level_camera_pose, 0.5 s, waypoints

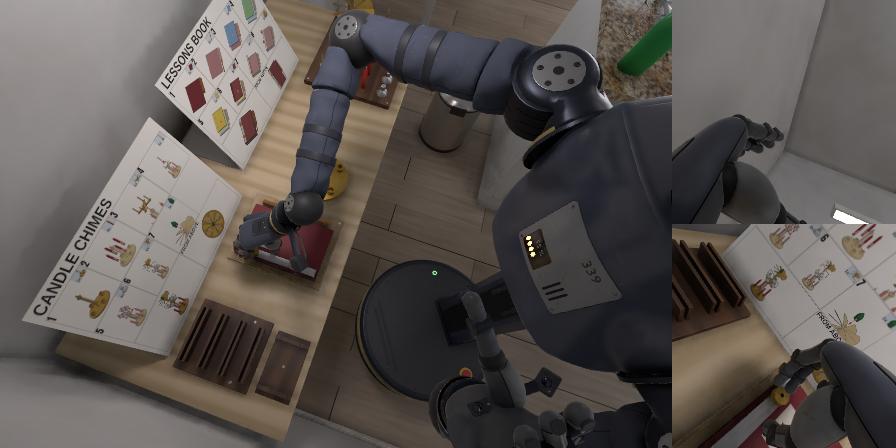R -127 824 255, 0 100 0, -99 0 -12, 36, tips 15 21 124, 24 72 126, 6 72 125, -10 40 66, -21 39 60. L 144 278 11, -30 -70 65, -11 70 70, 96, tips 15 12 123, 21 -106 124, 4 -106 125, -13 -107 122, -28 -104 102. Camera 898, 5 93 37, 100 -6 0
R468706314500600500401500488036t500500500i500500500m500500500r500500500l500500500 L536569253470430565489570570096t500500500i500500500m500500500r500500500l500500500

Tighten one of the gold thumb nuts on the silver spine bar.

R463712316500600500406500465026t500507500i500491500m500492500
